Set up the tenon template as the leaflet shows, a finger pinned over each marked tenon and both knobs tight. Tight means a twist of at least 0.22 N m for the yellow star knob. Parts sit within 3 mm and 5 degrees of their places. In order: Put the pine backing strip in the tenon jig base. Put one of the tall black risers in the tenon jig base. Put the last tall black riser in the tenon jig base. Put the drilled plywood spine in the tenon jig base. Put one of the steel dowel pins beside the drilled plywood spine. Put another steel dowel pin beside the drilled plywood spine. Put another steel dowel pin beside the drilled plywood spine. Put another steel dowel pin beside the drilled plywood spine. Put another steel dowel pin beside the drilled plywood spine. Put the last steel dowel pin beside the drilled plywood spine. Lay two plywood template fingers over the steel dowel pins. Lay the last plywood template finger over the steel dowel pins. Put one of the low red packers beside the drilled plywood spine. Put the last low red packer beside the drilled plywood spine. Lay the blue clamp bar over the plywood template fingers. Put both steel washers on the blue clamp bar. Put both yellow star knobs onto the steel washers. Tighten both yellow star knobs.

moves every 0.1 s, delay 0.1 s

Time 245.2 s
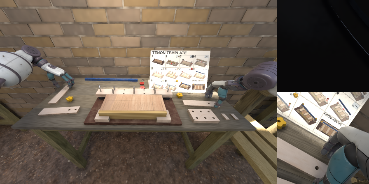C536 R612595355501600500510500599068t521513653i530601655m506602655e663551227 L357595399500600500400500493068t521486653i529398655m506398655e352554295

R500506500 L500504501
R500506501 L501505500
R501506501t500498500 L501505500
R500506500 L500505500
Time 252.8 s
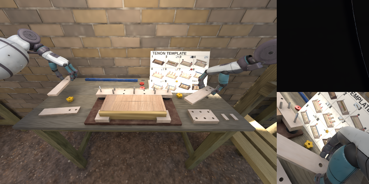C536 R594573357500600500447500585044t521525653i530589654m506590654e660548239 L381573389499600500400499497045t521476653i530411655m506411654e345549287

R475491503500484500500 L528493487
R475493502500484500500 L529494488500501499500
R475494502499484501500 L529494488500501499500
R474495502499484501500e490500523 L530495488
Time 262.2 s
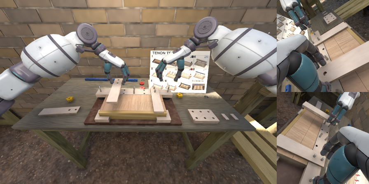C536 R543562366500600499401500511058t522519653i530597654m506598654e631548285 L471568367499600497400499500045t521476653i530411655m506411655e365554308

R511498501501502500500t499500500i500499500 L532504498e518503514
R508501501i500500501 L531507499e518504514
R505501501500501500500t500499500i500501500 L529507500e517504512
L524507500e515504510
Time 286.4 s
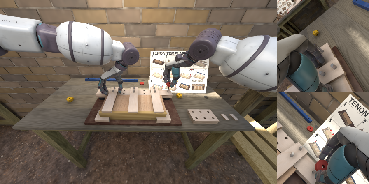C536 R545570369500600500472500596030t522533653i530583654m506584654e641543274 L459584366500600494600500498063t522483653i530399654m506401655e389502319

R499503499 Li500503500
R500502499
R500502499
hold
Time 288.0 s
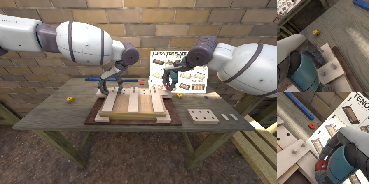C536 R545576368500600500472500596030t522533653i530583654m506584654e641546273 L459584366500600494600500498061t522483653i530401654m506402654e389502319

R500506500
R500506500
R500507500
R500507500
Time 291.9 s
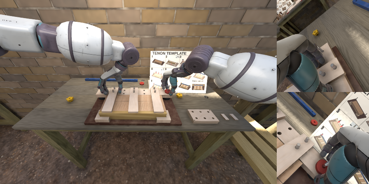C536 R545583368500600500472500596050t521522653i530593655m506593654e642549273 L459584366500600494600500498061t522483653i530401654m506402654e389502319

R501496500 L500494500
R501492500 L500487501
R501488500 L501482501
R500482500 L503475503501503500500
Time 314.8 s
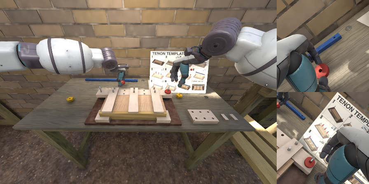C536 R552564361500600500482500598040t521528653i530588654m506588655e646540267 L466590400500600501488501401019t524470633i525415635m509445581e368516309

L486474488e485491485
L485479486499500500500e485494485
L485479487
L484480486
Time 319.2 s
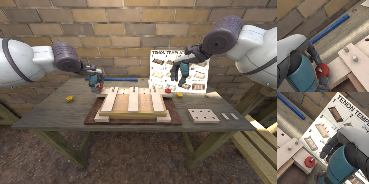C536 R552562360500600500482500598040t521528653i530588654m506588655e646539267 L437581370500600500488500401019t525470633i525415635m509445581e339524277

hold
hold
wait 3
L500501500
L500502500
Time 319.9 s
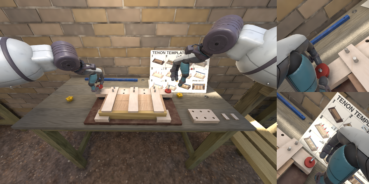C536 R552562360500600500482500598040t521528653i530588654m506588655e646540268 L437581370500600500488500401019t524470633i525415635m509445581e339524277

L500504500
L500504500
L500505499
L499506499
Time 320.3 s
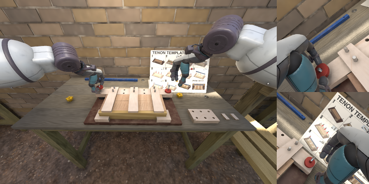C536 R552562360500600500482500598040t521528653i530588654m506588655e646540268 L437582370500600500488500401019t524470633i525415635m509445581e339524277

L499506500
L500506500
L500506500
L500506500
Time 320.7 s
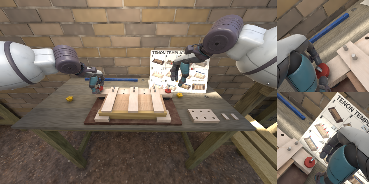C536 R552562360500600500482500598040t521528653i530588654m506588655e646540268 L437585370500600500488500401019t524470633i525415635m509445581e339525277

L500506500
L500505500
L500505500
L501504500
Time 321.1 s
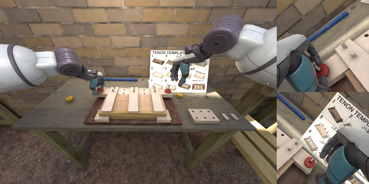C536 R552562360500600500482500598040t521528653i530588654m506588655e646540268 L437587370500600500488500401019t524470633i525415635m509445581e339526277

L501503500
L500502500
L500502500
hold
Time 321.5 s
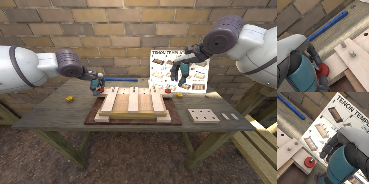C536 R552562360500600500482500598040t521528653i530588654m506588655e646540268 L437588370500600500488500401019t524470633i525415635m509445581e339526277

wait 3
Lt499499500i500503500
Lt499500500i500501500
L500500500t500501500i500499500
hold
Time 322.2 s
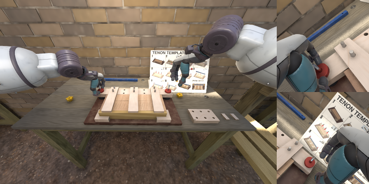C536 R552562360500600500482500598040t521528653i530588654m506588655e646540268 L437588370500600500488500401020t524470634i525415635m509445581e339526277

Lt501501500i500499500
Lt500502500i500499500
Lt500505500i499495500
Lt500506500i499493500m500501505
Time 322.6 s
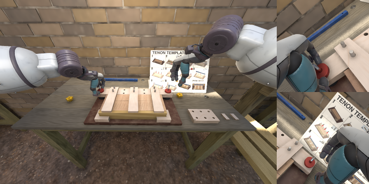C536 R552562360500600500482500598040t521528653i530588654m506588655e646540268 L437588370500600500488500401022t525472633i525413635m509445581e339526277

Lt500503500i499493500m500500507
Li499495500m500500508
Lm500500506
Li500500501m500500504
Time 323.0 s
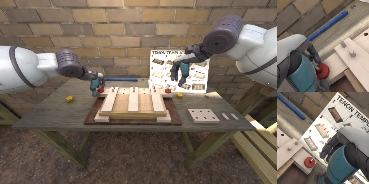C536 R552562360500600500482500598040t521528653i530588654m506588655e646540268 L437588370500600500488500401030t524476633i524406635m509446589e339526277

Li500502500m500500503
hold
Li500502500
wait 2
R497500501 L500497500
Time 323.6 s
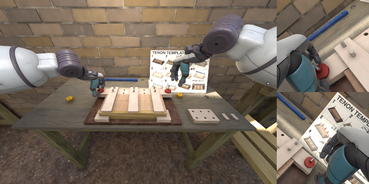C536 R552562360500600500482500598040t521528653i530588654m506588655e646540268 L437588370500600500488500401029t525476633i524407635m509446593e339526277

R493500502 L500494500
R486500505 L500487500
R481500507 L500481500
R474500511 L499473502e501490499
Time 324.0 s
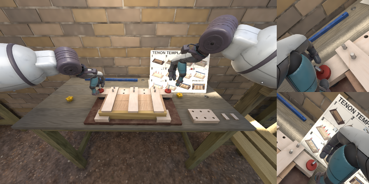C536 R547562362500600500482500598040t521528653i530588654m506588655e643540272 L437583370500600500488500401029t525476633i524408635m509446593e339525277

R467500514501501500500 L496468505
R463500518e474496530 L488467512e499497498
R461500521502501500500e472495530 L478472519e498503497
R461501523502502500500e470497530 L471484524
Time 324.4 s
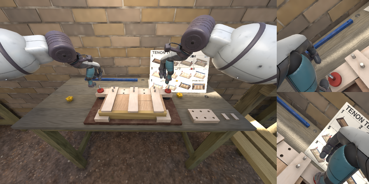C536 R532562370500600501483499599040t521528653i530588654m506588655e632538284 L432570375500600500488500401029t525476633i524408635m509446593e338523276

R462502523502502500500e469500529 L468495527501499500500
R464500524503502500500e469499526 L467499527503499500500
R465499524503502501500e469498524 L467500526504499500500
R465500525504503501500e469498523 L466500525505498499500
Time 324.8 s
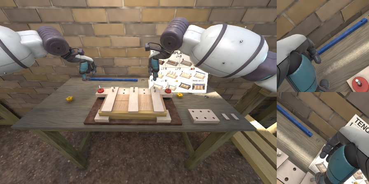C536 R517563380499600503486497599040t521528653i530588654m506588655e619538296 L419569386500600503489503401029t524476633i524408635m509446593e337525274

R466503527504504501500 L466503525505498499500
R467506529505504500500 L467505527505498500500
R469508530506504500500 L469505528506498500500
R472512530507505501500e471505516 L469505528506498500500
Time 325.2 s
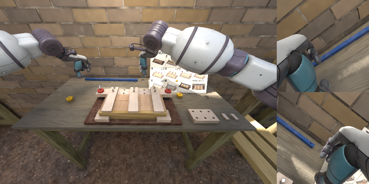C536 R504564392499600509491491599040t521528653i530588654m506588655e605538305 L406570397501600509492509401029t524476633i524408635m509446593e336527273

R474514530507505501500e472506514 L469506528507498500500
R477515531508504500500e473508513 L471509529507498500500
R479518533508504500500t500502500i500499500m500498499e474511511 L474514530507498500500
R484523532508504501500t500503500e478514509 L477519529507498500500
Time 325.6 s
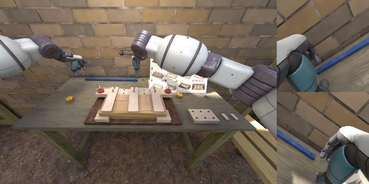C536 R494570405500598518498482598039t521528653i530588654m506588655e593541311 L394574410501598517494517402029t524476633i524408635m509446593e336529274

R488524530507503501500t500507499i500496500m500497499 L481519526507499500500
R493525524506502500500t500502500i500498500m500497500 L484520521507499500500
R494522519506501500500t500503500i500496500m500496500 L487517518506499500500
R497519514505501500500t500502500i500498500m500499500 L490515514505499500500
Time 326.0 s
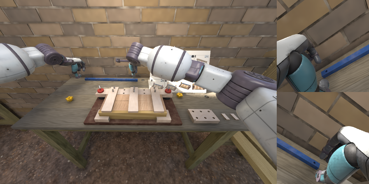C536 R490580416500597526501474597031t522532653i530585654m506584654e586547313 L386582420501597525496525403029t524476633i524408635m509446593e337531276

R499515511503501500500t501510498i500494499m500498499 L493511511504499500500
R500510508502501500500t500501500i500498500m500498500 L496507508503499500500
R500506505t500502500i500498500m500499500 L497504505
Rt500506499i500495499m500497500e501499500
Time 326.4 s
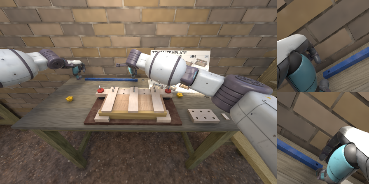C536 R489584420501596528502472596024t522537653i530581654m506582654e584550313 L384585424501596529497529404029t524476633i524408635m509446593e338532277

R501501500501500500500t499498500i500501500m500501500 Le500498500
Rt499496501i500501501m500500501
Ri500503501
hold
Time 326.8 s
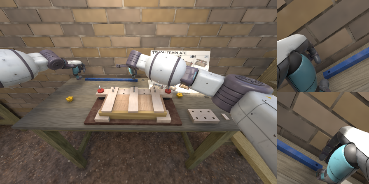C536 R489585420501596529502471596026t521535653i530581655m506582655e585550314 L384585424500596529497529404029t524476633i524408635m509446593e338532277

hold
hold
L500500500t500502504i500496506m500500505
Lt500511514i500484516m499497524
Lt500524519i502471518m497471550
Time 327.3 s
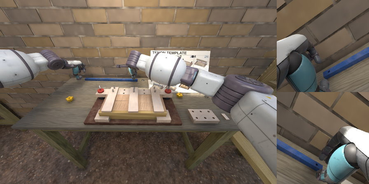C536 R489585420501596529502471596026t521535653i530581655m506581655e585550313 L384585424500596529497529404035t525479639i524401643m508446601e338532277

Lt499532514i504473511m497434554
Lt499526505i506480502m499437535
Lt497514499m500458510
Lm500479500
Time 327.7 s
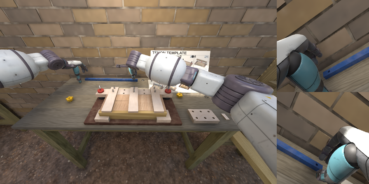C536 R489585420501596529502471596026t521535653i530581655m506581655e585550313 L384585424500596529497529404116t523512653i529371654m506381655e338532277

Lt498502499
Lm500493500
hold
hold
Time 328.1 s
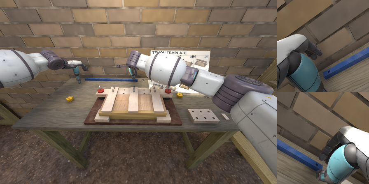C536 R489585420501596529502471596026t521535653i530581655m506581655e585550313 L384585424500596529497529404119t521514652i530370653m506370654e338532277

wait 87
Lt500491502i500506501m500503500
R500501500 L500501499t500488502i500509501m500507500
Lt500486501i500511501m500510500
Lt500488500i500510500m500511500
Lt500490500i500510500m500511500
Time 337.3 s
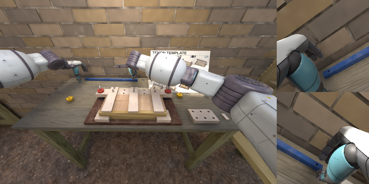C536 R489585420501596529502471596026t521535653i530581655m506581655e585550313 L384586424500596529497529404100t521500653i530381655m506378654e338532277

Lt500490500i500511500m500511500
Lt500489500i500511500m500511500
Lt500489500i500511500m500511500
Lt500490500i500511500m500511500
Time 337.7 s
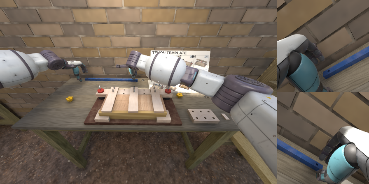C536 R489585420501596529502471596026t521535653i530581655m506581655e585550313 L384586424500596529497529404074t521488653i530395655m506392654e338532277

Lt500491500i500511500m500511500
Lt500492500i500511500m500511500
Lt500492500i500511500m500511500
Lt500491500i500511500m500511500
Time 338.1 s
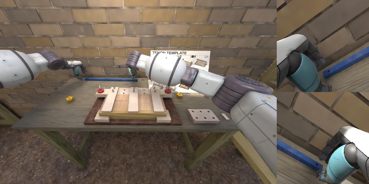C536 R489585420501596529502471596026t521535653i530581655m506581655e585550313 L384586424500596529497529404049t521477653i530409655m506406654e338532277

Lt500491500i500505500m500511500
Lt500497500i500505500m500505500
Lt500496500m500504500
Lt500499500m500501500
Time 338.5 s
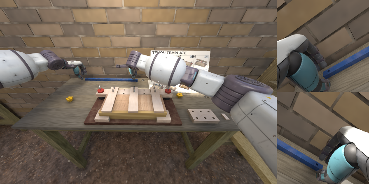C536 R489585420501596529502471596026t521535653i530581655m506581655e585550313 L384586424500596529497529404031t521469653i530417655m506417655e338532277

Lt501492498i500505498m500503499
R500501501 L500501501t500498500i500501500m500501500
R501502501 L500502501i500499500
R500504501 L500503501
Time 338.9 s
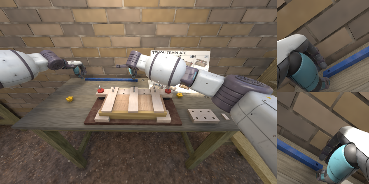C536 R489585420501596529502471596026t521535653i530581655m506581655e585550313 L384586424500596529497529404024t522464653i530420654m506419654e338532277

R500505502 L500504502
R500505502 L500505502
R500505502 L500506503
R500506502 L499506503
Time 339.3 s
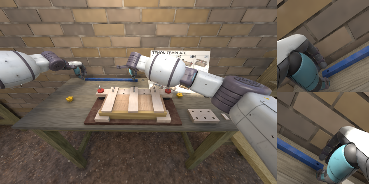C536 R490587421501596529502471596026t521535653i530581655m506581655e584551313 L384588424501596529497529404026t521466653i530419654m506419655e339533278

R500506503 L499505504
R501506503 L499504504
R501505503 L500504504
R501504504 L501504504
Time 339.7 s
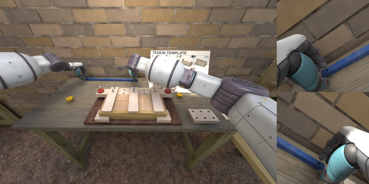C536 R490589422501596529502471596026t521535653i530581655m506581655e584553313 L384590426501596529497529404026t521466653i530419654m506419655e339533279

R500504504 L501504504
R499504504 L501503505
R499504504 L500504505
R500503505 L500504505
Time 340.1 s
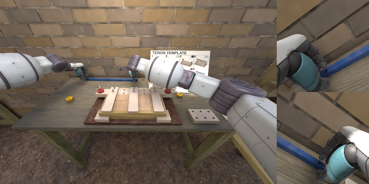C536 R490591423501596529502471596026t521535653i530581655m506581655e583554314 L384591428501596529497529404026t521466653i530419654m506419655e340534281

R500503505 L500504505
R500503504 L500503505
R500504504 L500503505
R501504504 L500503505
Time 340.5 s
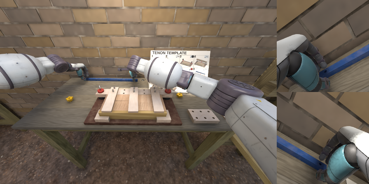C536 R490593425501596529502471596026t521535653i530581655m506581655e582554314 L384593430501596529497529404026t521466653i530419654m506419655e342534283

R500504504 L501504505
R501504505 L501504504
R500504504 L500504504
R500504504e499499501 L499504504
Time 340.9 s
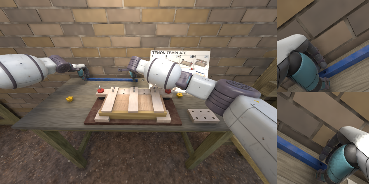C536 R490594427501596529502471596026t521535653i530581655m506581655e580555314 L385594432501596529497529404026t521466653i530419654m506419655e343534285

R500505503e499499501 L500505504e503498504
R501505503 L500504503
R500503503 L501503503
R500503502 L500503502
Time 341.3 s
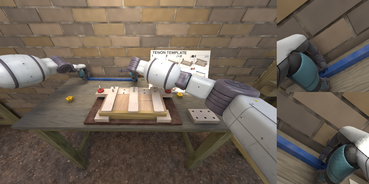C536 R490596428501596529502471596026t521535653i530581655m506581655e580555314 L384596433501596529497529404026t521466653i530419654m506419655e344534286

L499503502
R500501500
hold
hold
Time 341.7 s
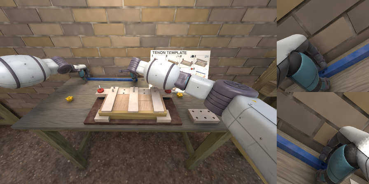C536 R490596429501596529502471596026t521535653i530581655m506581655e580555314 L384597434500596529497529404026t521466653i530419654m506419655e344534286

R500501500
R500502500 L500502500
R500503500 L500503500
R500503500 L500503500
R500504500 L500504500
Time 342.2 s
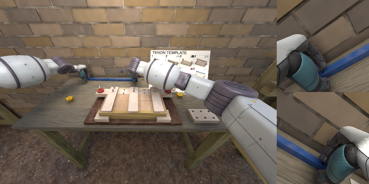C536 R490597429501596530502470596026t521535653i530581655m506582655e580556314 L384597434501596529497529404026t521466653i530419654m506419654e344534287

hold
Rm500499500 L500504500
R500504500 L500504499
R500504498 L500504497
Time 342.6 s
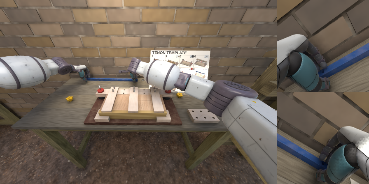C536 R490597429501595530502470595027t521534653i530581655m506582655e580556314 L384597434500595530497530405027t521466653i530419654m506418654e344534286

R500504497 L500504495
R500504496m500498499 L500504493
R500504495m500497499 L500504492
R500504494 L500504491m500503499
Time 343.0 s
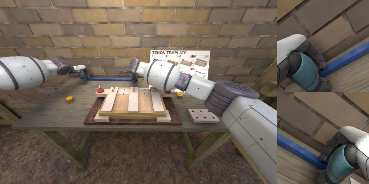C536 R490597427501595530502470595027t521534653i530581655m506583654e581556314 L384597431500595530497530405027t521466653i530419654m506417655e342535284

R500504494m500497499 L499504490
R500504495m500496499 L499504490m500504499
R500504494 L499504490
R500504494 L500504491m500501500
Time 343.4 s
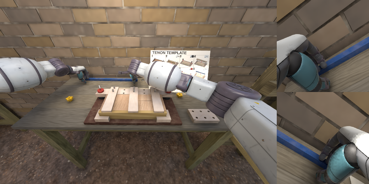C536 R490597425501595530502470595027t521534653i530582655m506582654e582557313 L384597427501595530497530405027t521466654i530417655m506420654e340535281

R500504495m500497500 L500504491i500503500m500499501
R500504496 L500502493i500501500
R500504497i500498500m500501501 L500503495m500499500
L500503498
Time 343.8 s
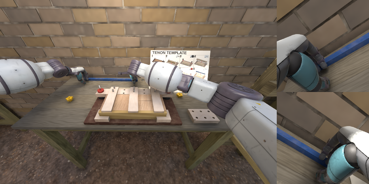C536 R490597423500595530502470595027t521534653i530584655m506579654e583557313 L384598424500596530497530405023t521463653i530419655m506419655e339536279

Ri501495499m500502500 Lt500503500
L500503500t500504500
Ri500494499m500501500 Lt500505501
Ri500494499 Lt500506501
Ri500493499
Ri500493498 Lt500507501
R500504499
